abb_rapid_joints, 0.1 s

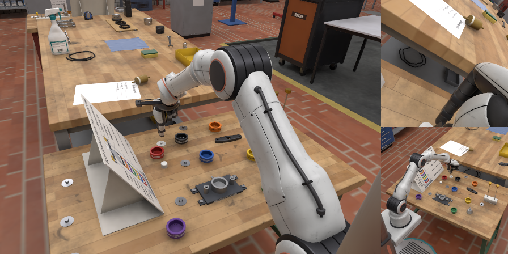R joints -5 48 76 -23 24 17, 847 61 68, 0 0 -100, 100 -9 0, 0, tips 21 56 177, 23 73 178, 9 62 95, -14 59 85, -30 58 77. Torso joints 505. Base. Camera -100 295 725, 78 -30 -55, -34 -94 3
MoveAbsJ [-4.5,47.8,75.6,-22.9,24.0,17.5], vmax, fine, tool0;
g_MoveTo 0.0;
Set_thumb [21.1,56.4,176.8];
Set_index [23.5,73.5,178.3];
Set_middle [9.2,62.5,95.4];
Set_ring [-14.2,59.0,84.6];
Set_little [-30.3,57.7,76.6];
Set_torso [505.0];
Set_base [0.0,0.0,0.0];

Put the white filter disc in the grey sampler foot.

MoveAbsJ [-4.5,47.9,75.5,-22.8,24.2,17.3], vmax, fine, tool0;
g_MoveTo 0.3;
Set_thumb [21.3,59.9,176.4];
Set_index [23.4,71.9,178.3];
Set_middle [9.2,62.5,95.6];
Set_ring [-14.2,59.0,83.8];
Set_little [-30.3,57.6,75.9];
